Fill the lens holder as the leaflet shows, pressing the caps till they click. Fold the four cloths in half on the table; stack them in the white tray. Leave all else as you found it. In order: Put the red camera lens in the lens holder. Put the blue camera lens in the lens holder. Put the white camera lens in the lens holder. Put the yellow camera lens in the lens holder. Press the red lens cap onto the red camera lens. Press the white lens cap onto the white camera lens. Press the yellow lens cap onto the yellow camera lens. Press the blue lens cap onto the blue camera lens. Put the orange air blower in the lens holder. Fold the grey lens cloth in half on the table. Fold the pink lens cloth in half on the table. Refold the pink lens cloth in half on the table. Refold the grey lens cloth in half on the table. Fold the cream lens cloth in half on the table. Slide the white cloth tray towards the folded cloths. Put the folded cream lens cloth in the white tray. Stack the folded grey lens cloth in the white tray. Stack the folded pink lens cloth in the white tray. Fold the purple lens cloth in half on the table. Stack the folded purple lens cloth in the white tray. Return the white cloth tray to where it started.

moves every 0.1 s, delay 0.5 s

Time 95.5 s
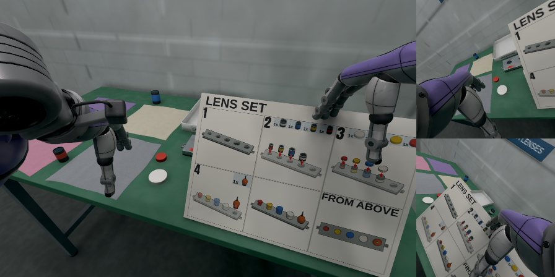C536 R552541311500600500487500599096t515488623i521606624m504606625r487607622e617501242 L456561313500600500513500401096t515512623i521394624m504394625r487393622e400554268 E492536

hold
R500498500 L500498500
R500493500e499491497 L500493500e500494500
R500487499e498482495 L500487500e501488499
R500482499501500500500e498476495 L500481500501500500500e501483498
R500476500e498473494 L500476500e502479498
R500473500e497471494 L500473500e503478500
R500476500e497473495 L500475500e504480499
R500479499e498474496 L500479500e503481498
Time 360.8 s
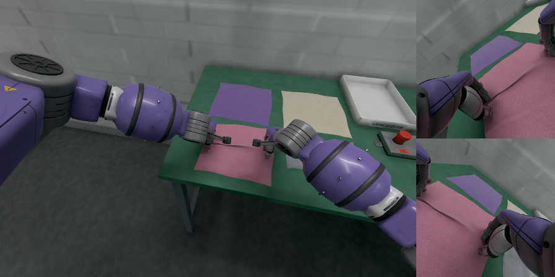C550 R549630344500600501519499598006t516537625i521558625m504558625r490540566e588579257 L499630354501600502481502402015t516468624i521438625m504438625r490460566e432544311 E512550

Rt500493502 Lt499494499
Lt500491497
Lt500488495
Lt501487493
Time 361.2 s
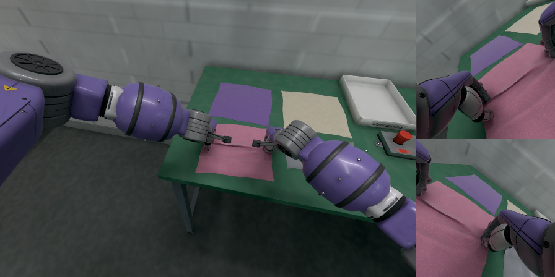C550 R549630345500600502519498598000t516548622i521558625m504557625r490540566e588579257 L499630354501600501481501402020t515473625i521438625m504438625r490460566e432543311 E512550

Lt501487493
Rt499494501 Lt502500499
Rt499492501 Lt501508504
Rt498489502 Lt501510506
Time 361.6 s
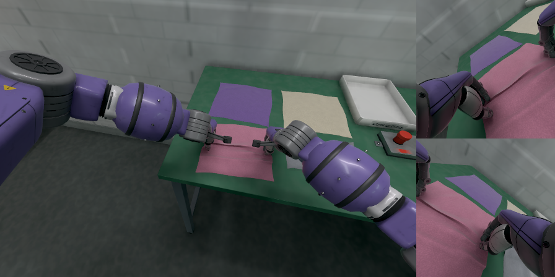C550 R549630345500600502519498598000t516542624i521557625m504556625r490540566e588579257 L499630353500600501481501402016t514469625i521438625m504438625r490460566e432543311 E512550

Rt498488502
hold
R500502499t497490503 L499502500t500505501
R500498499t498493502 L499498500t499508501
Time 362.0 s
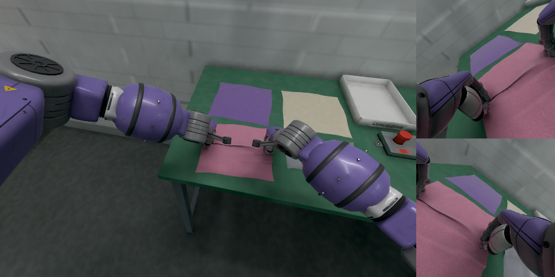C550 R549630345500600502519498598000t516542624i521557625m504556625r490540566e588579257 L499630353501600501480501402004t516458620i521439625m504439625r490460566e432544311 E512550

R501495499t498498502 L499494500t498511501
R501492499t501504500 L500491500t499504500
R500492500t502507499 L500493499t501498500
Rt503506498 Lt501495500
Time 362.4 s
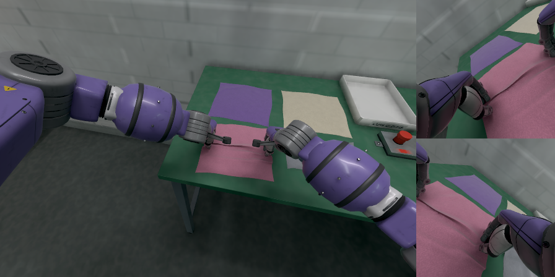C550 R549630345500600502519498598005t515536624i521557625m504557625r490540566e588579257 L499630353500600501481501402011t517464624i521438625m504438625r490460566e432543311 E512550

Lt501496500
L500500501
hold
hold
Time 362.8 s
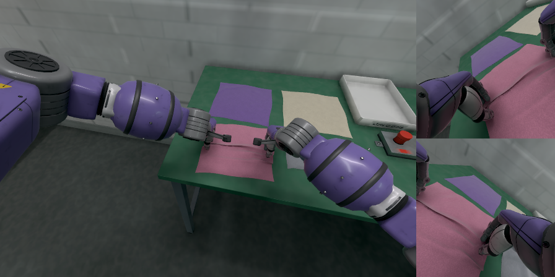C550 R550627344500600501519499598007t514534626i521557625m504557625r490540566e588578257 L499627353500600501481501402020t515473625i521438625m504438625r490460566e430542311 E512550

hold
Ri500509500m500510499 Lt500499500
hold
Ri500509500m500510500
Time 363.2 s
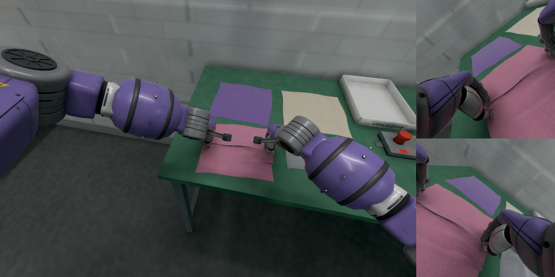C550 R550627344500600501519499598003t516539624i521557625m504557625r490540566e588578257 L499627353500600501481501402015t516468625i521438625m504438625r490460566e430542311 E512550

Ri500512500m500511501
hold
hold
hold
hold
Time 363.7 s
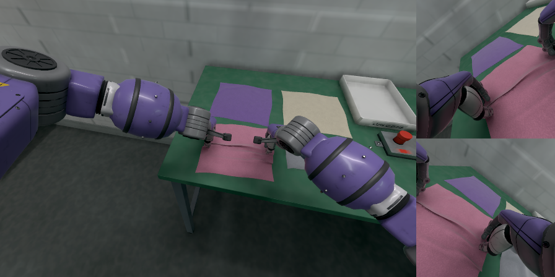C550 R550627344500600501519499598013t516539624i521566625m504567625r490540566e588578257 L499627353500600501481501402014t517467625i521438625m504438625r490460566e430542311 E512550

hold
R499501498 L503500511498499500500e509496503
R499501497 L506500523497499501500e517495505
R500501497 L508500529497500501500e520497505
